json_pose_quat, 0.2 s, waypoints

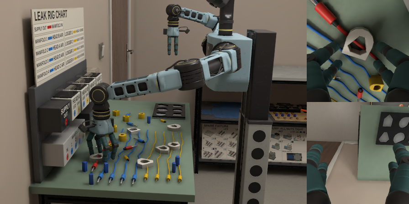R 274 -387 287, 0 0 -100, 0 100 0, 112, tips 19 -66 131, 19 66 131, -19 66 131, -19 -66 131. L 534 452 20, 0 0 -100, 71 -71 0, 58, tips 19 37 131, 19 -37 131, -19 -37 131, -19 37 131. Base. Camera 326 1698 542, 2 -97 -25, -100 -3 2
{"right": {"position": [0.274, -0.387, 0.287], "rotation": [0.001, 0.000, -1.000, -0.001], "gripper": 0.112, "thumb": [0.019, -0.066, 0.131], "index": [0.019, 0.066, 0.131], "middle": [-0.019, 0.066, 0.131], "ring": [-0.019, -0.066, 0.131]}, "left": {"position": [0.534, 0.452, 0.020], "rotation": [0.001, -0.923, -0.384, -0.001], "gripper": 0.058, "thumb": [0.019, 0.037, 0.131], "index": [0.019, -0.037, 0.131], "middle": [-0.019, -0.037, 0.131], "ring": [-0.019, 0.037, 0.131]}, "base": [0.000, 0.000, 0.000]}

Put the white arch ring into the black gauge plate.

{"right": {"rotation": [0.000, 0.000, -1.000, -0.001]}, "left": {"position": [0.534, 0.452, 0.019], "gripper": 0.047, "thumb": [0.019, 0.033, 0.131], "index": [0.019, -0.032, 0.131], "middle": [-0.019, -0.031, 0.131], "ring": [-0.019, 0.032, 0.131]}}
